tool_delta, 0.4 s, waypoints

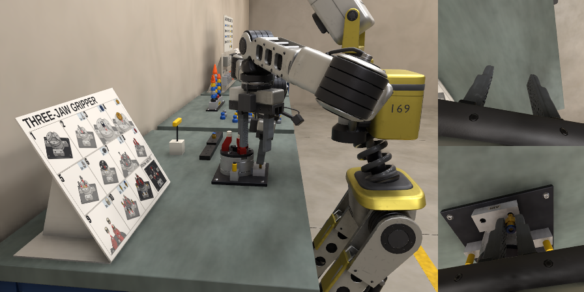R 117 340 1120, -14 99 2, -14 0 -99, 14. L 78 228 867, 0 100 0, 79 0 -62, 50. Base. Camera 1257, 0 26 97, 100 0 0

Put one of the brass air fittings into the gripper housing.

R501500504500500500486 L501500500500500501501 B500500500
